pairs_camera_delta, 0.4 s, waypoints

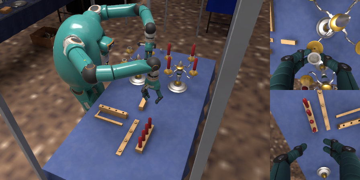R 94 51 1262, 2 75 66, -79 -39 47, 43, tips 0 -31 145, 12 30 147, -12 30 146. L 95 -201 1560, 0 77 64, 29 -61 74, 19, tips 0 19 145, 12 -18 147, -12 -17 146. Base. Camera 1883, -2 -75 -66

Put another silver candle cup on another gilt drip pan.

R: position x=-1 y=+0 z=+0 rotation rx=-0.1 ry=-0.6 rz=+0.0 grip=+2 thumb thumb_x=+0 thumb_y=+0 thumb_z=+0 index index_x=+0 index_y=+1 index_z=+0 middle middle_x=+0 middle_y=+0 middle_z=+0 | L: position x=-4 y=+5 z=+7 rotation rx=+0.2 ry=-0.1 rz=+0.6 grip=-14 thumb thumb_x=+0 thumb_y=-24 thumb_z=-12 index index_x=+0 index_y=+21 index_z=-9 middle middle_x=+0 middle_y=+18 middle_z=-7 | base forward=+0 left=+0 turn_left=+0.0
